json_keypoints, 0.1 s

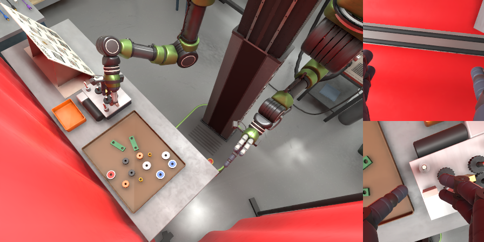R 480 -344 990, 29 -12 -95, -35 -94 1, 41, tips 0 -30 145, 12 29 147, -12 28 147. L 359 215 1071, 100 0 7, 7 0 -100, 126, tips 0 75 145, 12 -74 147, -12 -74 147. Base. Camera 694 193 1857, -36 -24 -90, -67 74 7
{"right": {"points": [444.5, -329.9, 1103.7, 490.4, -315.4, 989.6, 469.2, -372.8, 990.1], "thumb": [0.0, -29.7, 145.3], "index": [11.5, 29.0, 147.0], "middle": [-11.5, 28.1, 146.6]}, "left": {"points": [239.4, 215.1, 1062.1, 364.3, 215.3, 997.9, 353.8, 215.5, 1143.6], "thumb": [0.0, 75.2, 145.4], "index": [11.5, -74.0, 146.6], "middle": [-11.5, -74.0, 146.6]}, "base": [0.0, 0.0, 0.000]}

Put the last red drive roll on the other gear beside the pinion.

{"right": {"points": [448.7, -301.1, 1089.3, 504.1, -286.6, 979.5, 508.4, -346.7, 990.9], "thumb": [0.0, -29.9, 145.2], "index": [11.5, 29.5, 147.0], "middle": [-11.5, 27.4, 146.5]}, "left": {"points": [239.4, 214.7, 1062.1, 364.4, 214.9, 998.0, 353.8, 215.1, 1143.7], "index": [11.5, -74.1, 146.5], "middle": [-11.5, -74.1, 146.5]}}
